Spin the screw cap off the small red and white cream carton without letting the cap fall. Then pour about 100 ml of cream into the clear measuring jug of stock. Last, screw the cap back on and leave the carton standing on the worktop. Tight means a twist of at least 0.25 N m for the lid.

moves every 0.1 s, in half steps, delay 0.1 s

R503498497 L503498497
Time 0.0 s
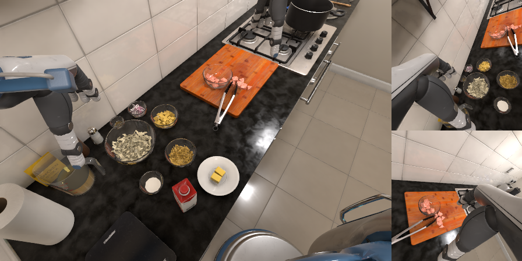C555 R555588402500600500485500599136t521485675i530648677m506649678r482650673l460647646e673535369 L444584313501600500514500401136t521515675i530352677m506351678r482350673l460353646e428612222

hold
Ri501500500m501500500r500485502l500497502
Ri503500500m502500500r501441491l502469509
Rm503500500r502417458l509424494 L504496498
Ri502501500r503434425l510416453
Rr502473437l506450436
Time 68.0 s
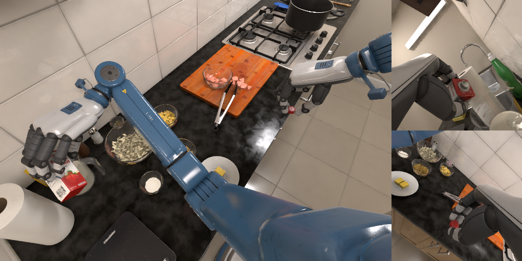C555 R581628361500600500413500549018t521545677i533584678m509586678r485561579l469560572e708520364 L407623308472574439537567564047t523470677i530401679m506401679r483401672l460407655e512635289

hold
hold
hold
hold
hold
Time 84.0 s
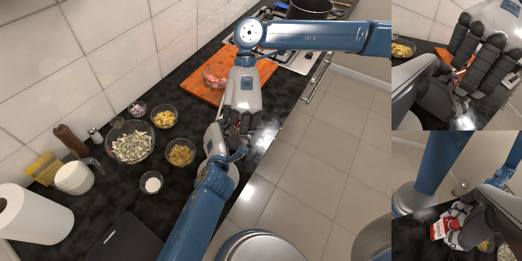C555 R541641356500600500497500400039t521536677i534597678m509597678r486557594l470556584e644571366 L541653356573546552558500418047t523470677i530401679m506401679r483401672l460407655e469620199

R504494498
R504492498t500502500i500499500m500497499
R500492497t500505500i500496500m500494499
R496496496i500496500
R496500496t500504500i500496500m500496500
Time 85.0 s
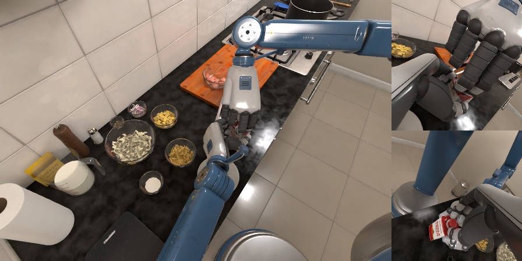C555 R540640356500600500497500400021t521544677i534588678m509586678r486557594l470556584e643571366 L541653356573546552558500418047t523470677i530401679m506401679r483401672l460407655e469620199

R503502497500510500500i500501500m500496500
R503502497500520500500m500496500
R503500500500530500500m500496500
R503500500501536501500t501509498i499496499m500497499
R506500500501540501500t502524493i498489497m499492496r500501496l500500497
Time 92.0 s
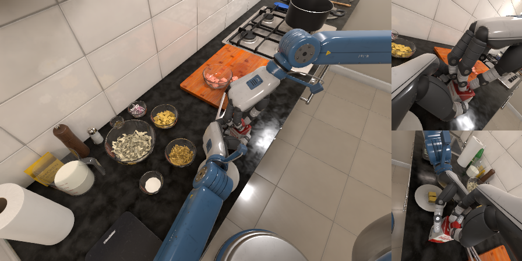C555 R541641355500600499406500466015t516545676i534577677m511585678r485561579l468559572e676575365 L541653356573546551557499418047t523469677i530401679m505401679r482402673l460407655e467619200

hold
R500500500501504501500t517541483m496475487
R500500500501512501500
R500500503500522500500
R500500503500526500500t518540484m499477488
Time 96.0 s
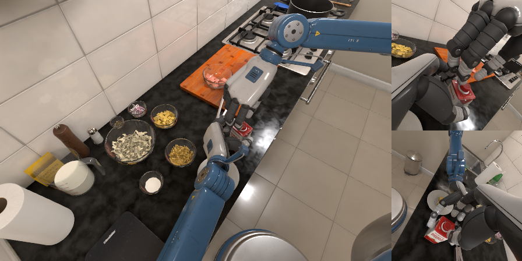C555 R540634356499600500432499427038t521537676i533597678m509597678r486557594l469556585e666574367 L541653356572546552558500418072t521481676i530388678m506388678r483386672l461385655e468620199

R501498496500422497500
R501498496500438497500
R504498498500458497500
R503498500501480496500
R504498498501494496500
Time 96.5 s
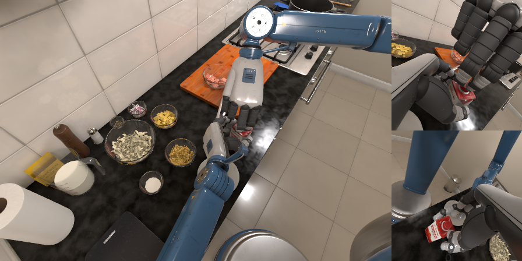C555 R540634355499600499488499401038t521537676i533597678m509597678r486557594l469556585e647570367 L541653356573546552558500418070t521479676i530388678m506388678r483386672l461385655e468620199

hold
hold
R506502497 L503498494500496500500t500499500i500501500m500501500r499501500l500503500
R508508497 L504498493500492500500t500495500i500505500m500505500r499505500l500506500
R513510495503500500500 L507498490500490500500r500505500l500507500
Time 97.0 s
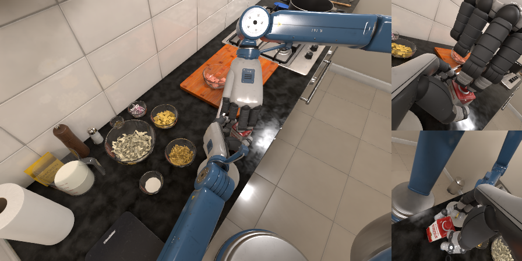C555 R540634355500600500488500401038t521537676i533597678m509597678r486557594l469556585e646570367 L541653356572546553559500419069t521479677i530388678m506388678r482387672l461387655e471621197

R513510495 L507496490501492499500t500495500i500505500m500505500r500505500l500506500
R508512497 Lt500496500i500505500m500505500r500505500l500506500
R504514498 L503498497500498500500t500496500i500505500m500505500r500505500l500506500
R500516500 Lt500496500i500505500m500505500r500505500l500506500
R500516500 Lt500501500i500505500m500505500r500505500l500505500
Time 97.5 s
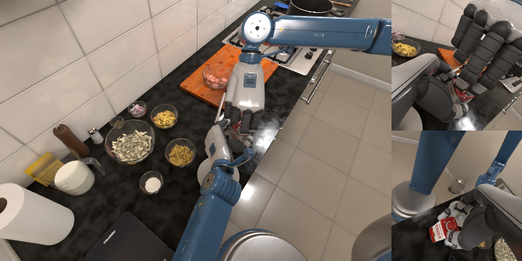C555 R542637355500600501488501401038t521537676i533597678m509597678r486557594l469556585e648571367 L542653355569545556563500422055t521473677i530397678m506397678r482395673l461396655e476623194

R501514499 Li500506500m499500500r500505500l500505500
R503510497 Lt500491498i500503499m500501499r500505500l500501500
R504508496 Lt502474495i500509498m500505498r500502500
R503506497 Lt503460489i500517495m501509497r501505499
R504504498 Lt503459488i499520494m500510497r501506498
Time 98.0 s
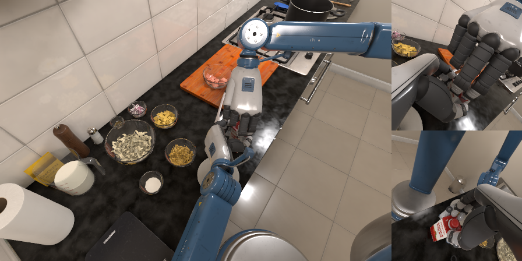C555 R542641355500600500488501401038t521537676i533597678m509597677r486557594l469556585e647573366 L542653355569545556563500422049t522471676i530400678m506399677r482400673l461401655e477623194

Lt503459488i499521494m500512497
Ll500501500
Ri501500500m501500501 L501498499
hold
R503500497
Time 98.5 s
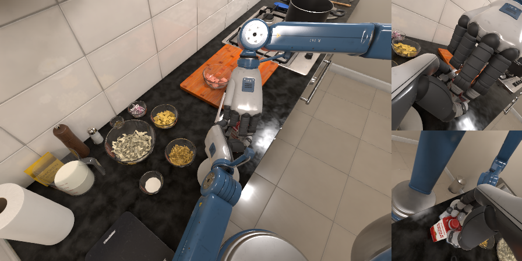C555 R542641355500600500489500401038t521537676i533596678m509597677r486557594l469556585e647573366 L542653355569545556563500422048t522470676i530401678m505400677r482400672l461402655e477623194

R504492498i500501501
R504488498t500502500i500498500m500498500
R501488499500500500500t500504500i500495500m500495500
Ri500494500m500495500
Rt500503500i500495500m500495500
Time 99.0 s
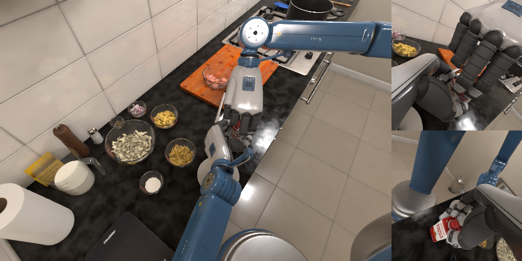C555 R542640355500600500488500401032t521540676i534593678m509593678r486557594l469556585e647573366 L542653355569545556563500422048t522469676i530401678m505400677r482401672l461402655e477623194

Rt500503500i500495500m500495500
Rt500503500i500495500m500495500
Rt500503500i500495500m500495500
Rt500503501i500494500m499500500
Rt500504501i499499500
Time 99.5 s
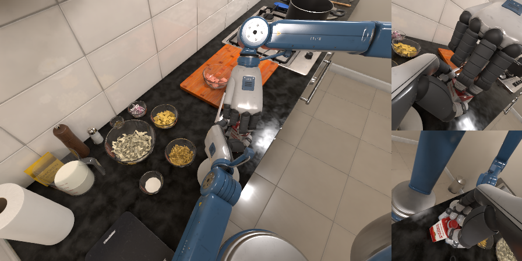C555 R542640355500600500489500401021t521543676i534586678m509587678r486557594l469556585e647572366 L542653355569545556563500422048t523469676i530400678m505400677r482401672l461402655e477623194

Rt501513497i498494498m499492497r500500498l501500498
Rt502524491i497487495m500486494r500500496l501500496 Lt501460488
Rm500487495r500500496
R503500497t503525490i498485494m499487494r500500496l501501496
Rr500500496l501501496
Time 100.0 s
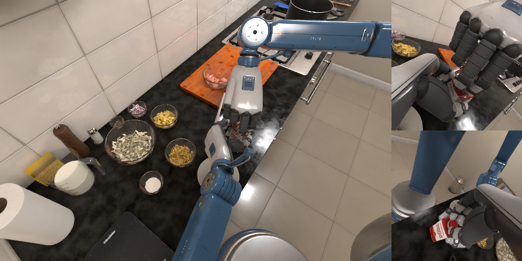C555 R542640355500600500488500401017t522547676i534584678m509585678r486557590l470556581e647572366 L542653355569545556563500422048t523469676i530400678m505400677r482401672l461402655e476623194

R503500497t502525491i497486495r500501496
R501502499m500488495r500501496l500501497
hold
R503502500t503527491i497486495m500487495r500501496l500501497
R504504498500506500500t503531489i497484494m500485494l500501497
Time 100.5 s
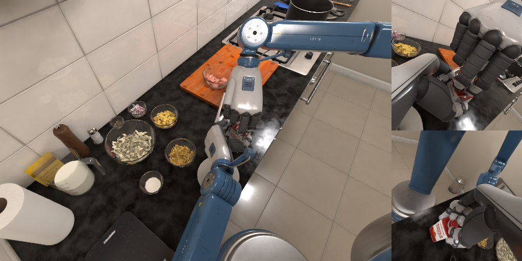C555 R542640355500600500488500401016t521547676i534584678m508585677r486557584l470558576e647573366 L542653355569545556563500422048t522469676i530400678m505400677r482401672l461402655e476623194

R504504498500516500500t504534486i497482493m500483492r500501497l500501497
R503504497500526500500t504536485i496481493r499502498
R503504500501534501500m499482492
R503504500501534501500r499502499
R503504500501532501500
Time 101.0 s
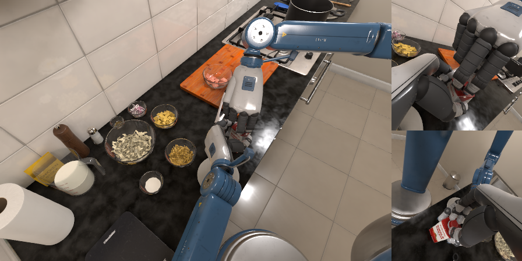C555 R542640355501600500470501405015t518547675i534583677m509585678r486560580l469559572e654574367 L542653355569545556563500422048t522469676i530400678m505400678r482400672l461402655e476623194

R501504499499524501500
Rt511536486i497484494
hold
Lt500461488
hold
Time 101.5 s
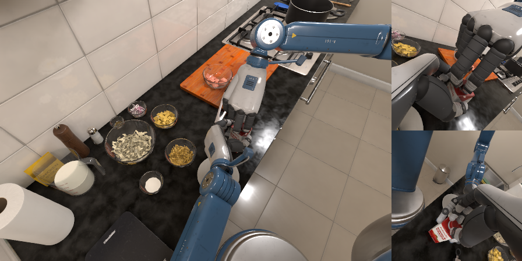C555 R541640355500600500459500409015t517547675i534581677m509586678r485560580l469559572e657575366 L541653355570545556563500422048t522469676i529400678m505400678r482400672l461402655e475623194

R503504500501504501500t512537485m498480491
R501504499500514500500
R501504499500526500500
R499504499500532500500
R499504499501532501500t513536485i495484493
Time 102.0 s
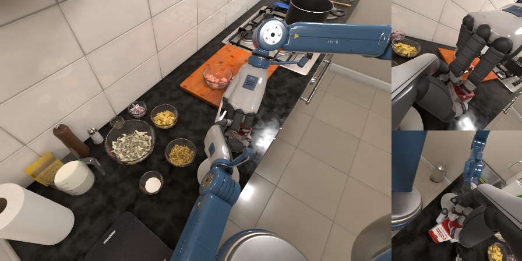C555 R541640355500600500449500414014t517548675i535581677m507585678r485560580l469559572e661575366 L541653355570545556563500422047t522469676i529400678m505400678r482400672l461402655e475623194

R500504500501522501500
hold
Rt517536485
hold
hold
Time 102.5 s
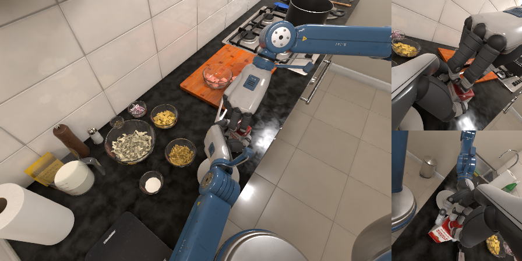C555 R541640355500600500440500420014t515547675i534581677m507586678r485560580l469559572e663576366 L541653355570545555562499422047t522468676i529399678m505399678r482400673l461402655e475622195

R500504500500510500500
R500504500500518500500t518536485e511512494
R500504500501520501500
R500504500501520501500 Lt499462489i500523494m501513496
Rt519537484m500480490
